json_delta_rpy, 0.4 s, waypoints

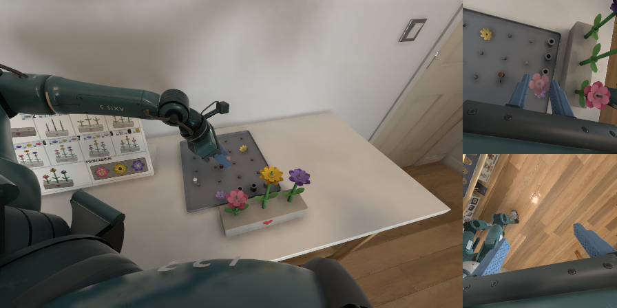R 230 -542 1148, 0 0 -100, 0 -100 0, 110. L 427 216 982, 33 -38 -87, -76 -65 0, 34. Base. Head 26 44. Camera 103 36 1358, 65 31 -70, 44 -90 0

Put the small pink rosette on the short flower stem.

{"right": {"position": {"x": 0.0, "y": -0.1, "z": 0.1}}, "left": {"position": {"x": -60.7, "y": -52.9, "z": 16.9}, "rotation": {"roll": -0.1, "pitch": 0.1, "yaw": -26.6}, "grip": 0.27}, "base": {"forward": 0.1, "left": -0.2, "turn_left": 0.0}, "head": {"pan": -0.1, "tilt": 0.0}}
